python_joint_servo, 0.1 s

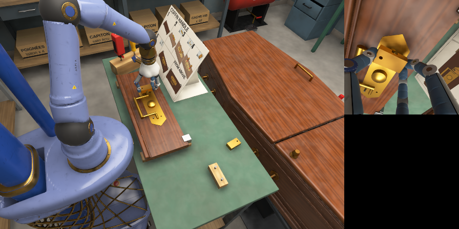R joints -70 24 -41 116 21 48 18, 386 234 83, 0 0 -100, 100 -1 0, 39, tips 0 -57 148, 9 9 148, -9 9 148. Torso joints 531. Base. Camera 187 -467 809, 25 56 -79, 92 -38 2
arm.servo_j([-1.226, 0.422, -0.720, 2.016, 0.366, 0.832, 0.306])
arm.gripper.move(0.039)
arm.move_thumb(0.000, -0.057, 0.148)
arm.move_index(0.009, 0.009, 0.148)
arm.move_middle(-0.009, 0.009, 0.148)
torso.move(0.531)
base.move(0.000, 0.000, 0.000)

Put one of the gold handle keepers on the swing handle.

arm.servo_j([-1.214, 0.432, -0.710, 2.018, 0.377, 0.828, 0.292])
arm.gripper.move(0.024)
arm.move_thumb(0.000, -0.025, 0.144)
arm.move_index(0.000, -0.011, 0.139)
arm.move_middle(-0.001, -0.011, 0.138)
